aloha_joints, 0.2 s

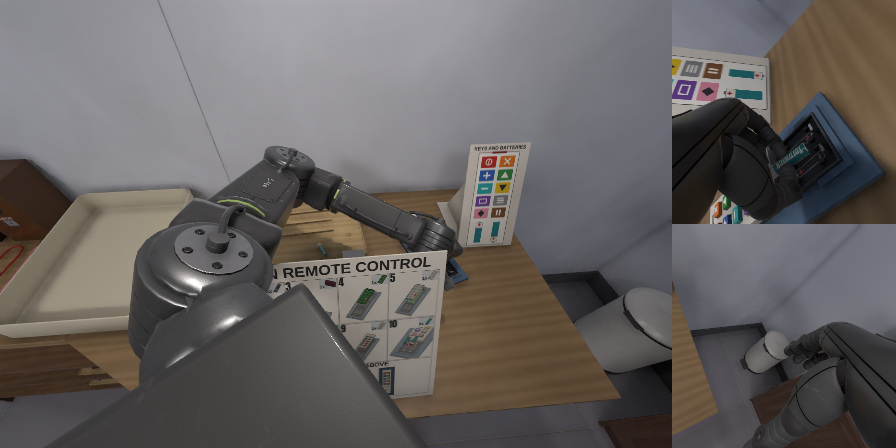R joints 123 49 -98 114 83 -81 66, 505 -161 380, 0 0 -100, 100 0 0, 81, tips 13 -10 103, 18 89 104, 3 89 105, -11 90 102, -24 88 86. L joints 59 50 -86 110 25 -65 59, 518 194 34, 5 19 -98, -98 20 -1, 1, tips 14 -29 90, 15 -48 92, 5 -37 54, -8 -35 48, -18 -35 44. Torso joints 693. Base. Head 53 49. Camera 101 62 600, 39 52 -76, 80 -61 0
[1.028, 0.880, -1.503, 1.923, 0.436, -1.135, 1.036, 0.01, 0.014, -0.029, 0.090, 0.015, -0.048, 0.092, 0.005, -0.037, 0.054, -0.008, -0.035, 0.048, -0.018, -0.035, 0.044, 2.144, 0.856, -1.713, 1.988, 1.445, -1.411, 1.147, 1.00, 0.013, -0.010, 0.103, 0.018, 0.089, 0.104, 0.003, 0.089, 0.105, -0.011, 0.090, 0.102, -0.024, 0.088, 0.086, 0.693, 0.000, 0.000, 0.000, 0.920, 0.861]

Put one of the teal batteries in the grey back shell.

[1.005, 0.866, -1.508, 1.902, 0.407, -1.126, 1.056, 0.00, 0.016, -0.033, 0.088, 0.016, -0.045, 0.090, 0.005, -0.038, 0.054, -0.008, -0.035, 0.049, -0.018, -0.035, 0.044, 2.144, 0.856, -1.713, 1.988, 1.445, -1.411, 1.147, 1.00, 0.013, -0.010, 0.103, 0.018, 0.089, 0.104, 0.003, 0.089, 0.105, -0.011, 0.090, 0.102, -0.024, 0.088, 0.086, 0.693, 0.000, 0.000, 0.000, 0.920, 0.861]
